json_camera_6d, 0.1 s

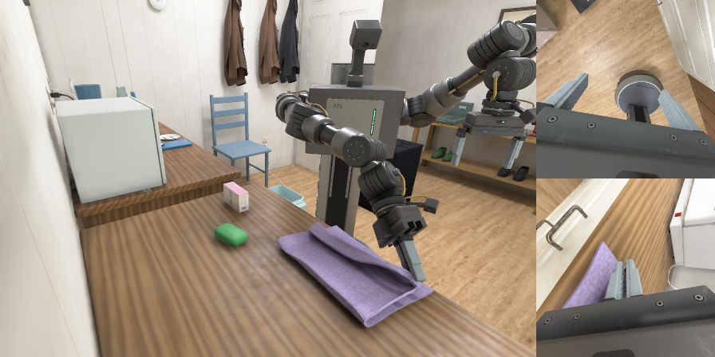R 277 182 529, 12 84 -53, 9 -54 -84, 4. L 541 -43 718, -1 92 40, -99 -7 15, 110. Camera 1238, 1 -92 -40
{"right": {"position": [0.277, 0.182, 0.529], "rotation": [0.989, -0.049, 0.139, 0.091, -0.541, -0.836], "gripper": 0.004}, "left": {"position": [0.541, -0.043, 0.718], "rotation": [-0.168, 0.390, -0.906, -0.986, -0.074, 0.151], "gripper": 0.110}}

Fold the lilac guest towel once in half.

{"right": {"position": [0.277, 0.182, 0.529], "rotation": [0.989, -0.048, 0.141, 0.093, -0.542, -0.835], "gripper": 0.030}, "left": {"position": [0.540, -0.043, 0.718], "rotation": [-0.168, 0.389, -0.906, -0.986, -0.074, 0.151], "gripper": 0.110}}
